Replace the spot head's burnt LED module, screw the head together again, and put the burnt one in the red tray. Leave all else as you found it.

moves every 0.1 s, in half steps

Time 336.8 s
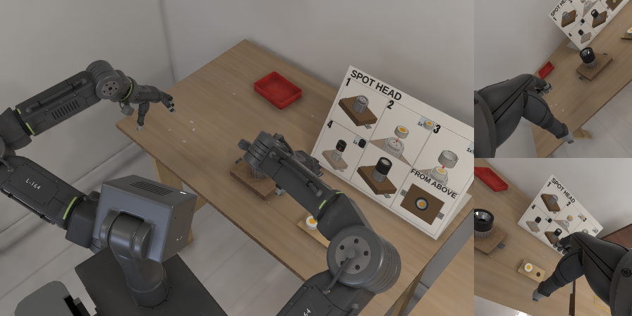C549 R528726431500600500578500562080t513490603i518589604m503589605r489590602l476588586e548675350 L442725484500600500422500438081t513510603i518411604m503410605r489410602l476412586e365692425

R500498497 L500498497
B502504500
B506513500
B511526500
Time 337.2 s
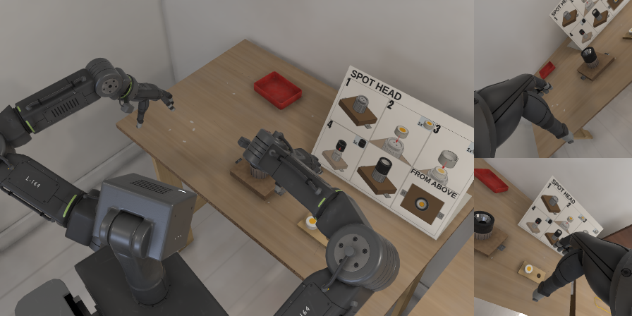C549 R528726434500600500578500562080t513490603i518589604m503589605r489590602l476588586e547675353 L441724486500600500422500438081t513510603i518411604m503410605r489410602l476412586e364692427

B515538500
B519546500
B522551500
B522553500
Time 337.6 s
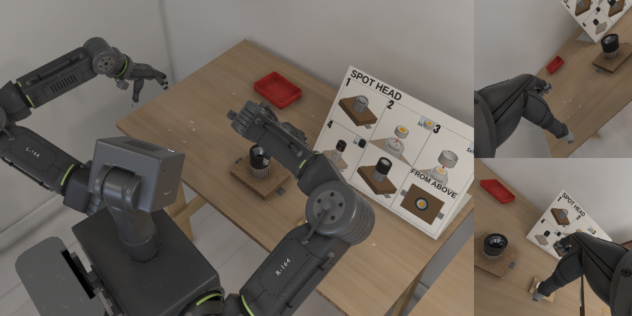C549 R522726453500600500578500562080t513490603i518589604m503589605r489590602l476588586e541675372 L436725506500600500422500438081t513510603i518411604m503410605r489410602l476412586e359692447

B521550500
B518543500
B514534500
B509523500
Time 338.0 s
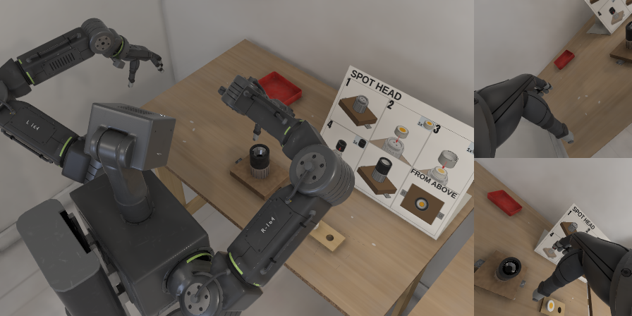C549 R516726473500600499578500562080t513490603i518589604m503589605r489590602l476588586e536675391 L430725526500600499422500438081t513510603i518411604m503410605r489410602l476412586e353691466

hold
hold
hold
hold
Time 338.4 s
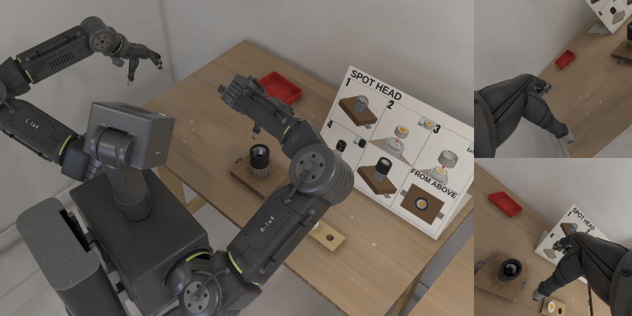C549 R516726474500600500578500562080t513490603i518589604m503589605r489590602l476588586e535675393 L430724526500600500422500438081t513510603i518411604m503410605r489410602l476412586e352691468

hold
hold
hold
hold
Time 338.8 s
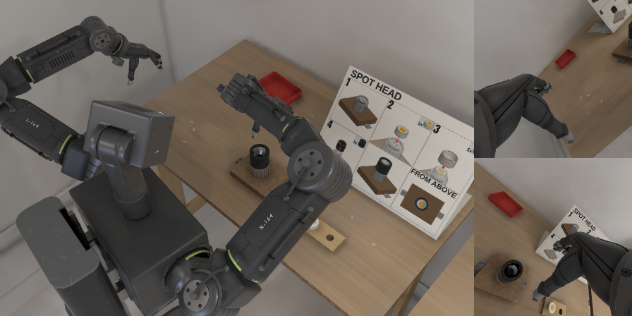C549 R515726475500600500578500562080t513490603i518589604m503589605r489590602l476588586e535675394 L429725528500600500422500438081t513510603i518411604m503410605r489410602l476412586e352692468

hold
hold
R499500499
hold
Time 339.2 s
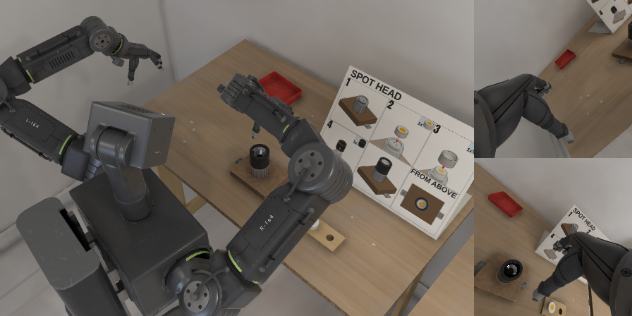C549 R515726475500600500578500562080t513490603i518589604m503589605r489590602l476588586e535675394 L429725527500600500422500438081t513510603i518411604m503410605r489410602l476412586e352692468

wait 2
Rr500499500
Ri501500500m501500500r500483501l501493503
Ri502500500r501456489l503469505
Rm502500500r502446464l506449489
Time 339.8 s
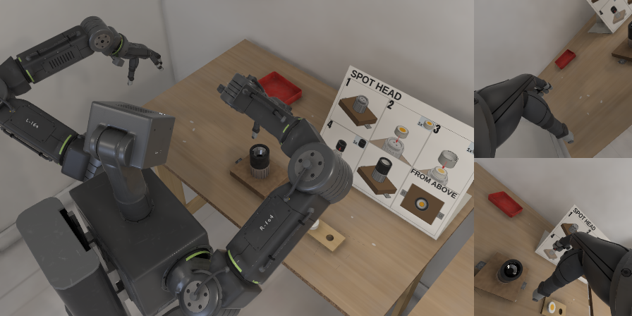C549 R515726475500600500578500562080t513490603i519589604m504589605r490560599l478569591e535675394 L429725527500600500422500438081t513510603i518411604m503410605r489410602l476412586e352692468

Rr502462455l505453465
Rr501486464l503475460
Rl501495474
Rr500500496l500501491
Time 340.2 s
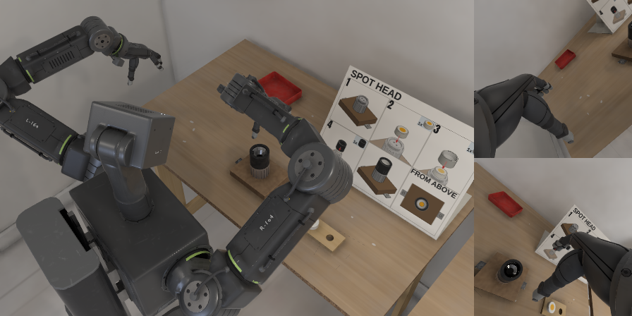C549 R515726475500600500578500562080t513489603i520589604m505589605r491534557l482532553e535675394 L429725527500600500422500438081t513510603i518411604m503410605r489410602l476412586e352692468

Rt500502501i500497501m500497500r500500498l501500497
R497508500500504500500t500506502i500495502
R494518503500510500500t500522504i500487503m500489501r500500498l500500498e484492515
R490536506500518500500t500504501i500499500m500499500r501500500l500500499e469488525
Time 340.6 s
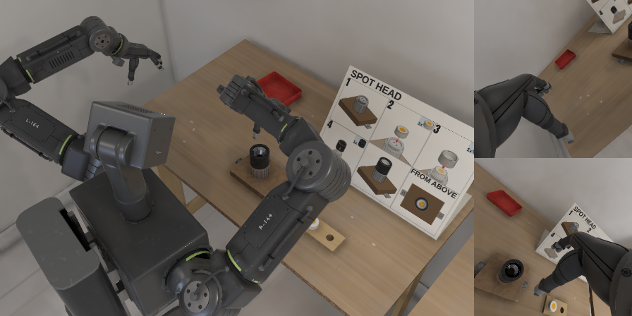C549 R515727475500600500579500561076t513496605i520584606m505585605r491534555l482533550e534675395 L429725527500600500422500438081t513510603i518411604m503410605r489410602l476412586e352692468

R485548510500524500500t500497499r500500501l500501500e454482533
R482560513501528499500m500504499r500500501l500500501
R481566514501532499500
R481570514501534499500
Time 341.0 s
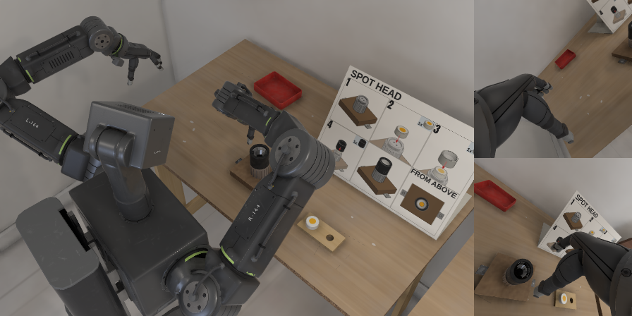C549 R512738478500600500589500546078t513493604i519582606m505586605r492534556l482533550e528674401 L429725527500600500422500438081t513510603i518411604m503410605r489410602l476412586e352692468

R482570516500534500500
R482566513500532500500e462528553
R484556512501528499500
R488544508501522499500e466516533
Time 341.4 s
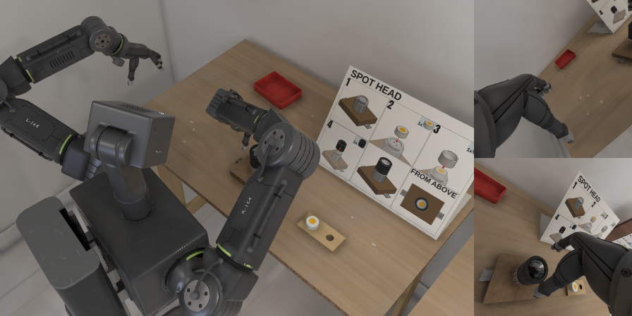C549 R509749481500600500596500529078t513493604i519582606m505586605r492534556l482533550e522679410 L429725527500600500422500438081t513510603i518411604m503410605r489410602l476412586e352691468

R490530504501516499500
R496516501
hold
R500502497
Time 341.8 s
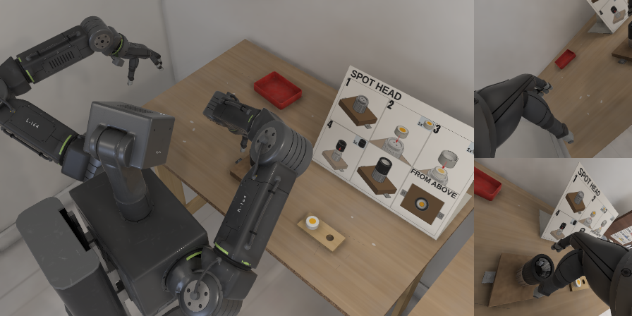C549 R509752482501600500597499524078t513493604i519582606m505586605r492534556l482533550e519680413 L429725527500600500422500438081t513510603i518411604m503410605r489410602l476412586e352692468

hold
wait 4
R500498494
hold
hold
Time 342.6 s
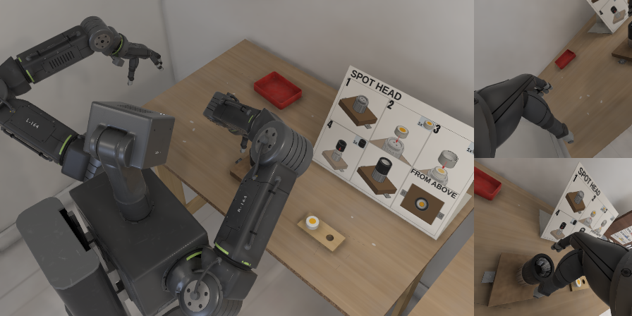C549 R509752481501600500597499524078t513493604i519582606m505586605r492534556l482533550e519680413 L429725527500600500422500438081t513510603i518411604m503410605r489410602l476412586e352692468

hold
R500502497
R500506497
R500514497
R500518497
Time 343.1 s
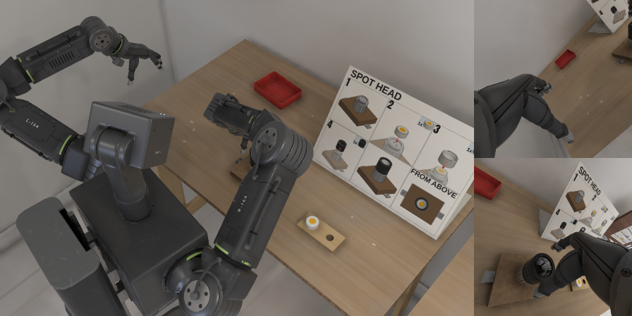C549 R509753481501600500597499524078t513493604i519582606m505586605r492534556l482533550e519681413 L429725527500600500422500438081t513510603i518411604m503410605r489410602l476412586e352692468

R500524497
R500526497e506522510
R500526497
R502524496
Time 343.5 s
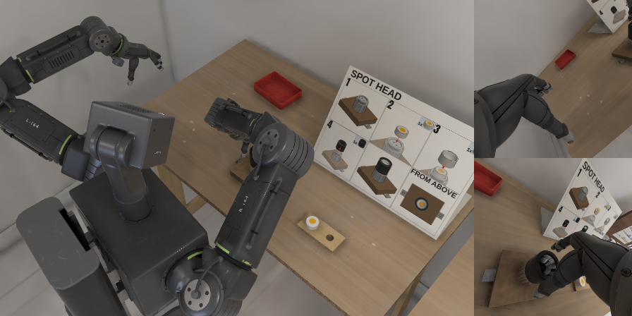C549 R509758481501600500597499524078t513493604i519582606m505586605r492534556l482533550e520684414 L429725527500600500422500438081t513510603i518411604m503410605r489410602l476412586e352692468

R502520496
R500514497
hold
R500502497
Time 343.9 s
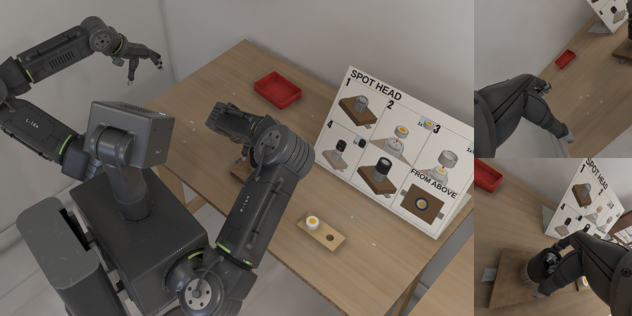C549 R509760481501600500597499524078t513493604i519582606m505586605r492534556l482533550e520685415 L429725527500600500422500438081t513510603i518411604m503410605r489410602l476412586e352692468

hold
hold
Rt500506500i500501499m500494500
hold
Rt500506500m500494500
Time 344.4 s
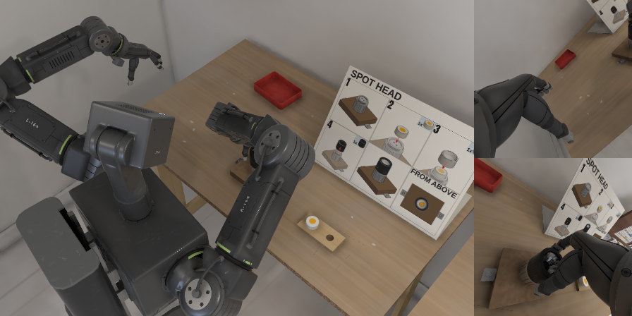C549 R509761481501600500597499524071t513497604i519580607m505582605r492534556l482533550e521685415 L429725527500600500422500438081t513510603i518411604m503410605r489410602l476412586e352692468

Rt500505500m500494500
Rt500506500i501503498m500494500
Rt500506500i501504498m500495500
Rt500506500i501508498m500495500
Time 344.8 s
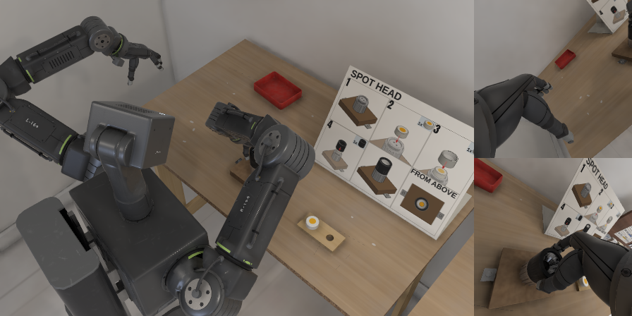C549 R509761481501600500597499524061t513504604i520580607m505575605r492534556l482533550e521685415 L429725527500600500422500438081t513510603i518411604m503410605r489410602l476412586e352692468

Rt500506500m500495500
Rt500501500m500495500
Rm500495500
Rm500495500
Rt500511500i499496502m500496500r500500499l500500499
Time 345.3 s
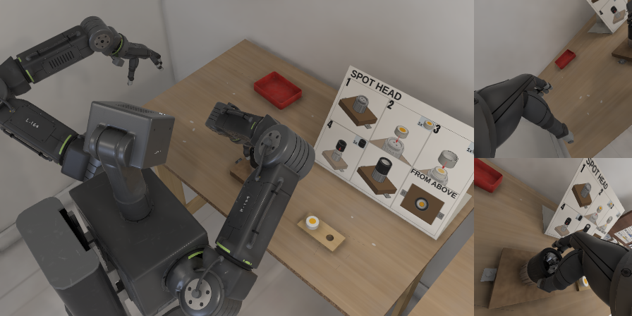C549 R509761481501600500597499524061t513505604i520587605m505569605r492534556l482533550e521685415 L429725527500600500422500438081t513510603i518411604m503410605r489410602l476412586e352692468

Rt502531495i499485503m500488497r500500498l501500498
Rt504547485i498476503m499480494r500500497
Rt505549481i499476502m499477492l501500498
Rt505548480i499482499m500473490r500500498l501500498
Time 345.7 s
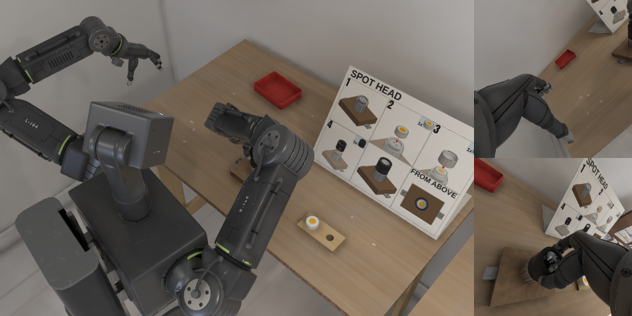C549 R508761481501600500597499524048t513511605i519573608m504570605r492534553l483533548e520685415 L429725527500600500422500438081t513510603i518411604m503410605r489410602l476412586e352692468

Ri499482498m500472490r500500498
Rr500500498l500500498
Rt504548479i499484499r500500498l500500498
hold
Rr500500498l500500498
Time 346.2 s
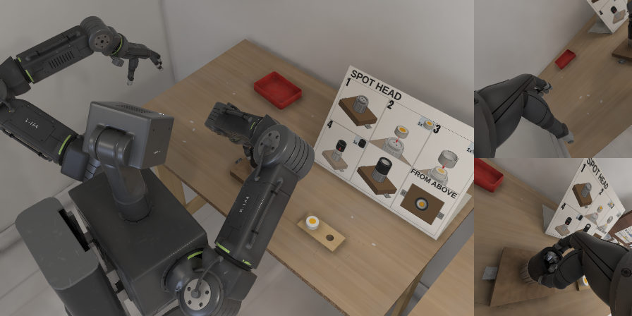C549 R508761481500600500597500524047t513510605i519572607m504569605r492533551l482533546e521685415 L429725527500600500422500438081t513510603i518411604m503410605r489410602l476412586e353692469

R503498497500498500500e507506499
R502498496500494500500
R502498496500490500500r500501498l500501499e514510495
R502498496501488499500
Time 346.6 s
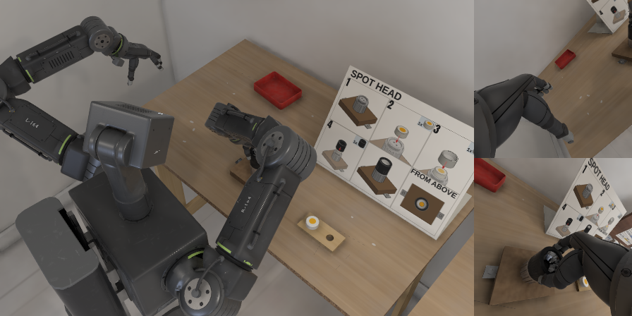C549 R508761481500600500596500527047t514511605i519572607m504570605r492533549l482533544e522686415 L429725527500600500422500438081t513510603i518411604m503410605r489410602l476412586e353692469

R501498499501488499500e514510495
R501498499500488500500
R501498499500488500500e517512495
R501498499500488500500t500547480r499501499l500501499
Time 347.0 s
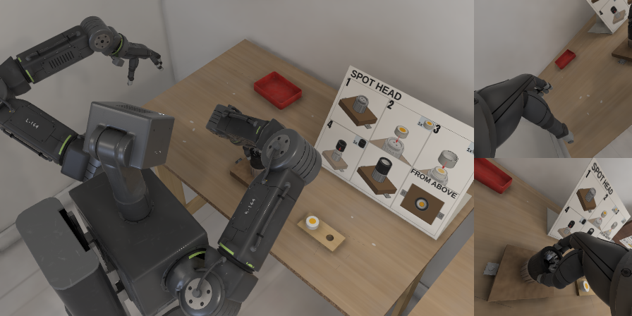C549 R508761481500600500594500533047t516511605i519573607m503569605r492534548l482534543e524688414 L429725527500600500422500438081t513510603i518411604m503410605r489410602l476412586e353692469

hold
hold
hold
R501498499501492499500t497547480r500501500e510506496
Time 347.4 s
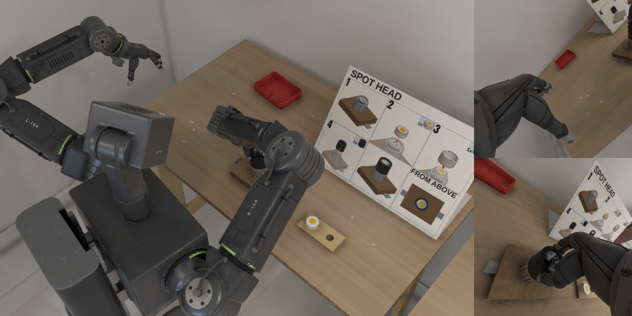C549 R508761481500600499593500536047t517511605i518573607m502569605r491535547l482535543e526688413 L429725527500600500422500438081t513510603i518411604m503410605r489410602l476412586e353692469

R501498499503484500500
R501498499501474501500e528516486
R503496497500466500500e537522481
R501496499500460500500t497547480m502472490e542528478
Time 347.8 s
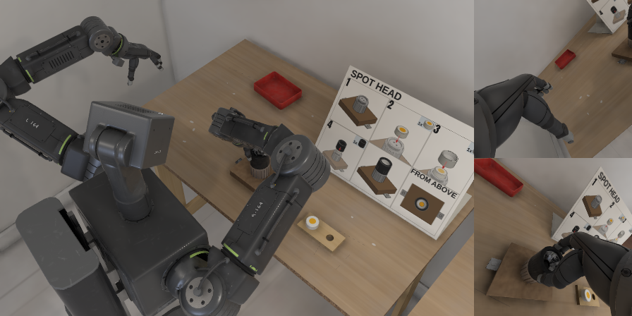C549 R508761481500600500589500546047t516511605i519573607m502569605r491536547l482535543e529690412 L429725527500600500422500438081t513510603i518411604m503410605r489410602l476412586e352692468

R501496499501458499500
R501496499503458500500t496547480e525500477
R500496497501462499500e513480478
R502498496500468500500e502474482
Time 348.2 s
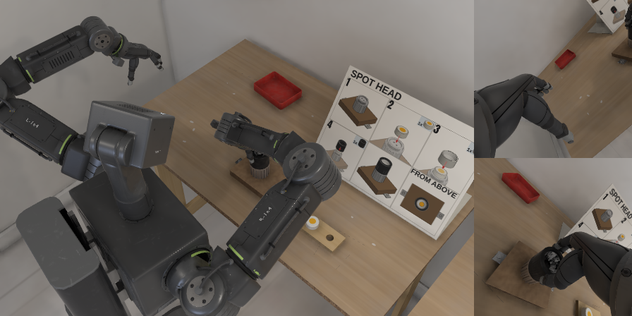C549 R508760481500600500576500565047t510512604i520573608m504571605r491536547l482535543e534691408 L429725527500600500422500438081t513510603i518411604m503410605r489410602l476412586e352691468

R502498496500478500500
R504496496500486500500e500484492
Rt507545481m500469489
hold
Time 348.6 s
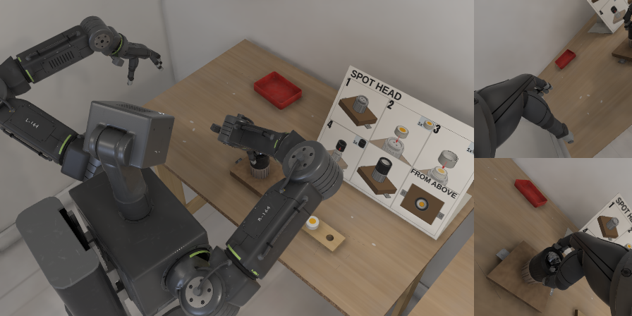C549 R508761481501600500569499573047t506512604i521572608m506572605r491536547l482535543e534688406 L429725527500600500422500438081t513510603i518411604m503410605r489410602l476412586e352691468

hold
Rt508545481
hold
R502498496500498500500t508539486i496488499m498476493
R502498496500490500500t508534490i496491500m498478495
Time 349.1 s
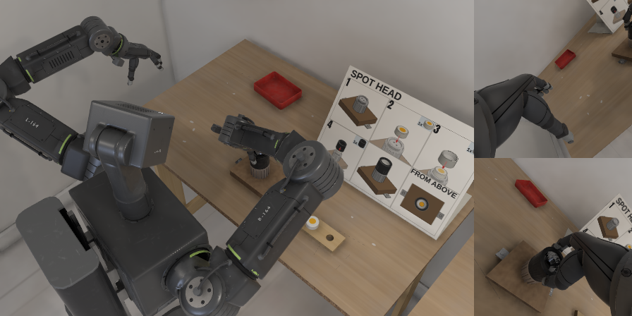C549 R509761481501600500568499573047t507512604i521572608m508571605r491536547l482535543e534688406 L429725527500600500422500438081t513510603i518411604m503410605r489410602l476412586e352691468

R502496496500480500500t508530492i496494500m498480495
R502496496500466503500t506528493i497495500m499482496
R502498496500458503500t504525494i498495500m499483496
R501496499501454501500t502524495i499495500e524504473
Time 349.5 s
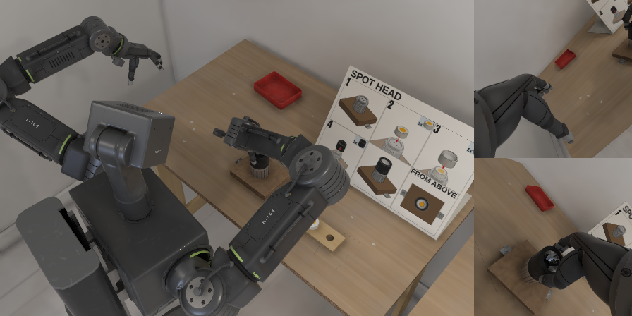C549 R509760481500600500556500583049t513512604i518574607m506572605r491536547l482535543e537689403 L430725527500600500422500438081t513510603i518411604m503410605r489410602l476412586e352691468

R500498497500452500500t501522495i499496500m500482496
R499498499500452500500t500522496
R500498497500450500500t500521496i500497500
R499498499501450501500m500483496
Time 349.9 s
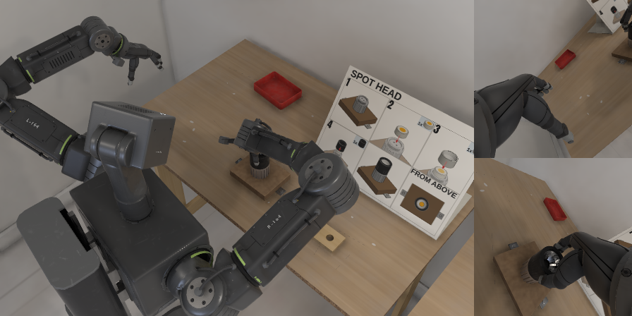C549 R509760481500600500534500594049t513511604i518574607m506571605r491536547l482535543e541690399 L429725527500600500422500438081t513510603i518411604m503410605r489410602l476412586e352692468

R499496496501452501500t500521496
R499496496501452501500e517510483
R497496497500452500500
R499496496500452500500
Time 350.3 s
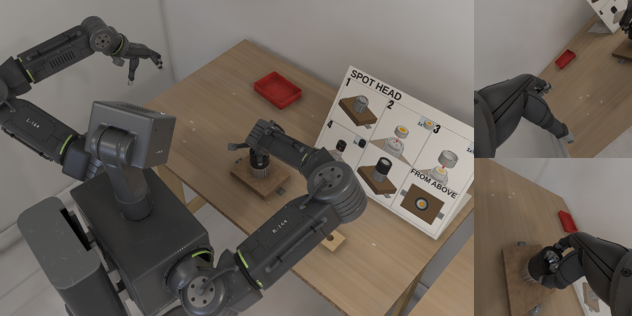C549 R509760481500600500503500600049t512511604i519574607m505572605r491536547l482535543e545692395 L430725528500600500422500438081t513510603i518411604m503410605r489410602l476412586e352692468

R499496496500452500500
R499496496500450500500
R499496496500450500500t501519497
R499496496501450501500
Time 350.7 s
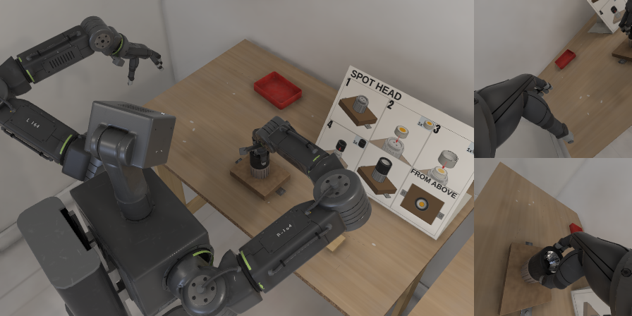C549 R509760481500600500478500598049t512511604i519575607m505572605r491536547l482535543e547696394 L429725528500600500422500438081t513510603i518411604m503410605r489410602l476412586e352692468

R499496496501452501500
R499496496500452500500
R499498496500452500500
R499496496499450501500
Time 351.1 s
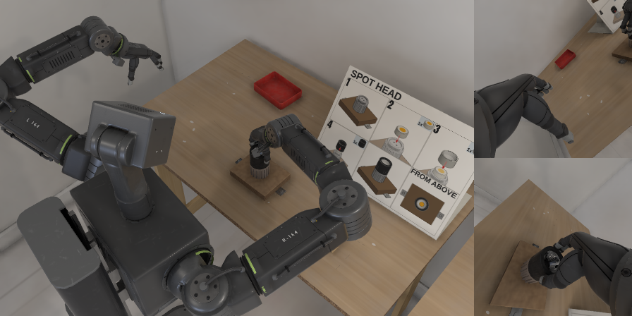C549 R510760482500600501449500586049t512511604i519575607m505572605r491536547l482535543e550705393 L429725528500600500422500438081t513510603i518411604m503410605r489410602l476412586e352692468

R499496496499450501500
R497496494499450501500e493536519
R497496494500450500500
R497496494500452500500t502519496
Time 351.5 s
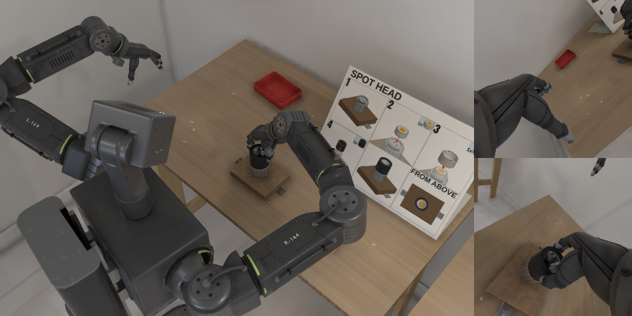C549 R510760482500600500427500568049t512511604i518575607m505572605r491536547l482535543e549712396 L429725528500600500422500438081t513510603i518411604m503410605r489410602l476412586e352691468

R497496494500452500500
R499496493500452500500
R499496493500450500500
R499496493499450499500e472510538
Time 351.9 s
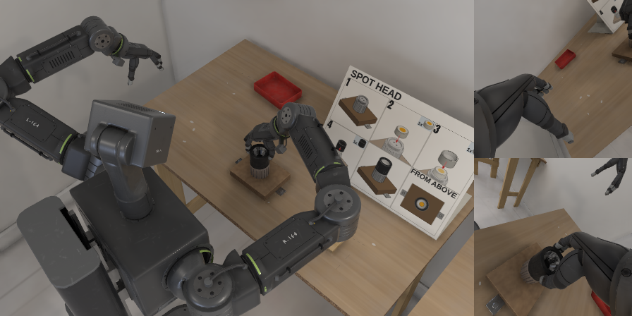C549 R510760482500600501411499546049t512511604i518575607m505572605r491536547l482535543e547716400 L429725528500600500422500438081t513510603i518411604m503410605r489410602l476412586e352691468

R499496493499450499500e469496538
R499496493497452500500e467484538
R499496493499460501500t503519497m500482496
R499496493499468499500t504519497m500483496e474486528
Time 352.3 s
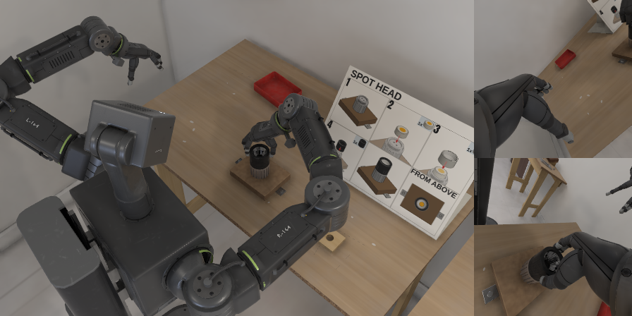C549 R510760482499600500402499520049t511511604i518575607m505572605r491536547l482535543e542715406 L429725528500600500422500438081t513510603i518411604m503410605r489410602l476412586e352691468

R499496493499480499500
R499496493499488499500
hold
hold
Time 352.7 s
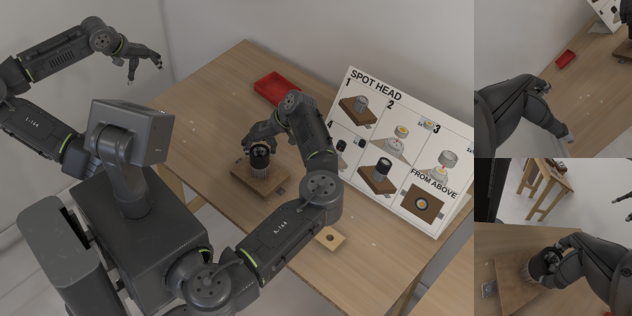C549 R510760482499600500401499511049t512511604i518575607m505572605r491536547l482535543e540714408 L429725528500600500422500438081t513510603i518411604m503410605r489410602l476412586e352691468

hold
R499498496500500500500
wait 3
R500498497500500500500
hold
R499498496
hold
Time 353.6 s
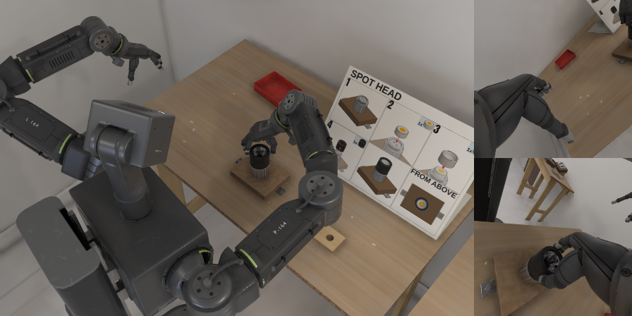C549 R509760483499600501401499511049t513511604i519574607m505571605r491536547l482535543e540715409 L429725527500600500422500438081t513510603i518411604m503410605r489410602l476412586e352691468

Rt501519497
R499498493t500509499i500499500m500492499
R498496491499502499500t501500500i500501500m500500501e500490500
R499496490499510499500t500499500m500501500
R499496490499522499500t501499500i500502500m500502500
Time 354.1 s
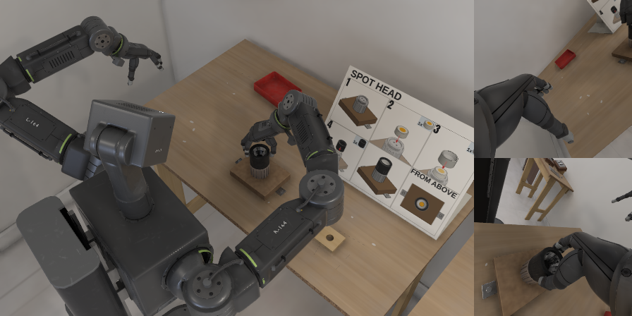C549 R509760482500600501401499512052t512509604i519575607m505573606r491536547l482535543e540714408 L429725528500600500422500438081t513510603i518411604m503410605r489410602l476412586e352691468

R499496493499540499500t501499500i500503500m500502499
R500498494500560500500t501497500i500504500m500503500e532476458
R500500494500576500500t500486500i501508499m501509500r500498502l501498502
R500500494501584501500t500487500i501509498r500498505l500499504
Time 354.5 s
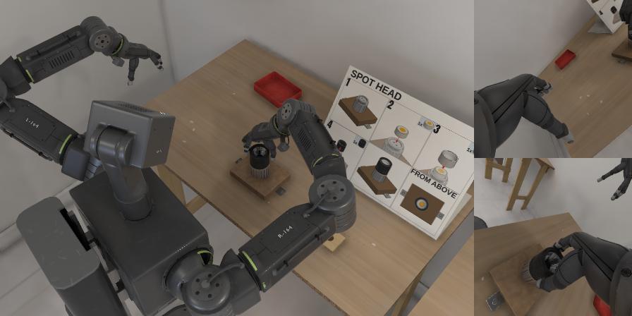C549 R509760481501600500411501546067t513501605i519582606m505579606r491535548l482534543e545710402 L429725527500600500422500438081t513510603i518411604m503410605r489410602l476412586e352691468

R499498496501586501500t500491500i501508498r500498505e521440454
R499498496501586501500t500498500r500500503l500500502
R499498496501586501500i500502500r500500502l500500501
R499498496501588501500i500499501r500500502l500500501
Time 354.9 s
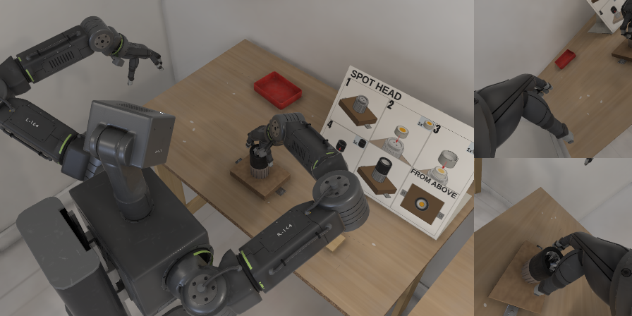C549 R509760481501600500445501583077t513496605i520588605m506583605r491534552l482533547e547698396 L429725527500600500422500438081t513510603i518411604m503410605r489410602l476412586e352691468

R499498496501588501500i500497501e453394502
R499498496501588501500i500496501r500500502l500500501e447410510
R499498496501586501500i500496500r500500502l501499503e459444515
R497498497501586501500i500498500e479484516
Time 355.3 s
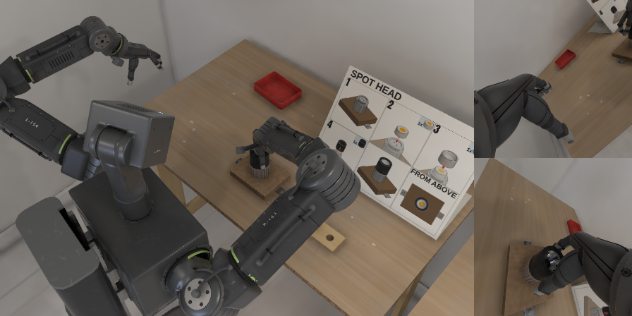C549 R509760481500600499491501600074t513496605i520582607m506583605r491533555l482533549e540683396 L429725527500600500422500438081t513510603i518411604m503410605r489410602l476412586e352691468

R499498499503588500500i500501499e495514521
R500498500503590500500i500502498
R500496500503590500500i500503497
R497498497501588499500i500503496
